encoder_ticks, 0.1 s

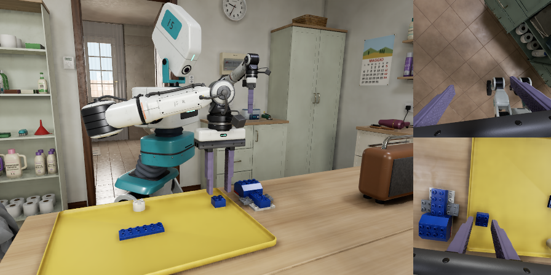R joints 87 78 -74 107 93 -103 81, 398 -417 54, 0 0 -100, -79 -62 0, 41. L joints 131 61 -96 106 -61 112 -121, 368 301 218, 0 -1 -100, 15 -99 1, 128. Torso joints 280. Base. Camera 570 -1047 315, -31 93 -18, 95 31 1
3041,2937,1203,3261,3111,878,2967,41,3542,2738,950,3257,1354,3320,672,128,280,0,0,2048

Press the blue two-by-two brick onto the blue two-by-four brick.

3039,2938,1201,3262,3110,882,2967,41,3542,2738,950,3257,1354,3320,672,128,280,0,0,2048
